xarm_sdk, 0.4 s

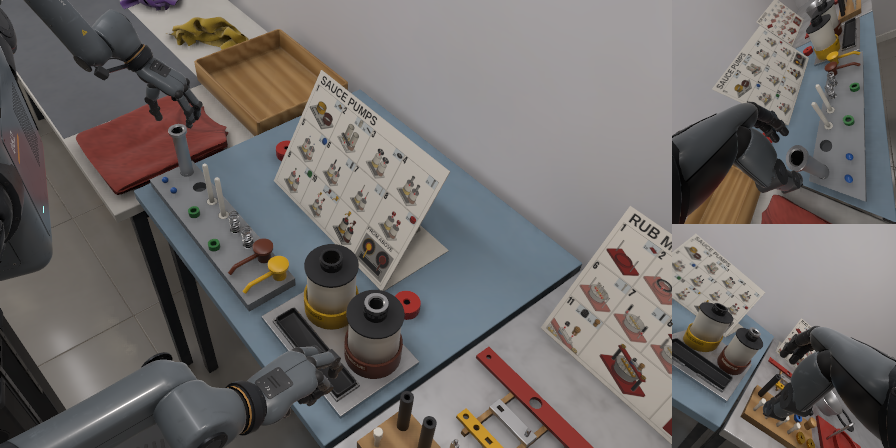R 410 -336 1113, 35 13 -93, 87 31 38, 70, tips 17 3 124, 27 90 125, 6 90 125, -13 40 67. L 353 440 1051, 0 0 -100, -85 53 0, 60, tips 17 -9 124, 27 -84 125, 6 -85 125, -13 -40 66. Base. Camera 295 -784 1967, 23 63 -74, 94 -35 0
right.set_servo_cartesian([409.9, -336.1, 1112.8, 158.0, 0.0, 109.6])
right.set_gripper_position(624)
right.move_thumb(16.9, 2.9, 123.8)
right.move_index(27.5, 89.8, 124.8)
right.move_middle(5.6, 90.0, 124.6)
right.move_ring(-13.1, 40.4, 66.6)
left.set_servo_cartesian([352.8, 439.7, 1051.1, 179.9, 0.1, -122.1])
left.set_gripper_position(528)
left.move_thumb(16.9, -8.6, 123.6)
left.move_index(27.0, -84.5, 124.7)
left.move_middle(5.6, -84.9, 124.5)
left.move_ring(-13.1, -40.3, 66.2)
base.move(0.0, 0.0, 0.0)

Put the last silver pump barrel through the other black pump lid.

right.set_servo_cartesian([410.1, -336.1, 1112.7, 158.0, 0.0, 109.6])
right.set_gripper_position(622)
right.move_thumb(17.2, 3.5, 123.7)
right.move_index(27.1, 90.0, 124.8)
right.move_middle(5.6, 89.9, 124.6)
right.move_ring(-13.3, 40.3, 65.9)
left.set_servo_cartesian([352.1, 439.5, 1029.8, 179.9, 0.1, -122.1])
left.move_thumb(16.8, -8.2, 123.5)
left.move_index(27.0, -85.1, 123.9)
left.move_middle(5.6, -85.3, 124.5)
left.move_ring(-13.4, -40.7, 66.0)
base.move(0.1, 0.0, 0.0)
